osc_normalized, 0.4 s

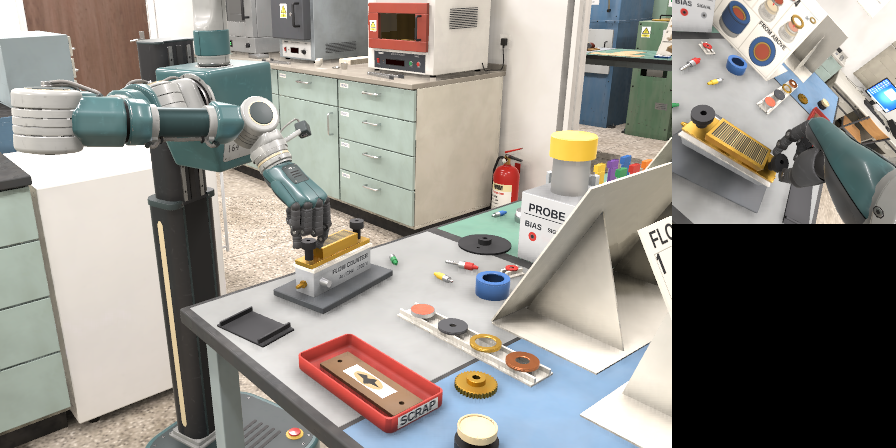R 439 -198 112, 0 0 -100, 99 -11 0, 5, tips 2 32 125, 27 59 126, 7 45 69, -10 41 63, -21 40 56. Base. Camera 1084 -1032 524, -54 77 -34, 82 57 -2

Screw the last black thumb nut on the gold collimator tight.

[0.000, 0.000, 0.000, 0.000, 0.000, 0.000, 1.00, 0.037, -0.008, -0.007, -0.035, 0.014, 0.001, 0.000, 0.000, 0.000, 0.000, 0.000, 0.000, 0.000, 0.000, 0.000, 0.000, 0.000, 0.000]
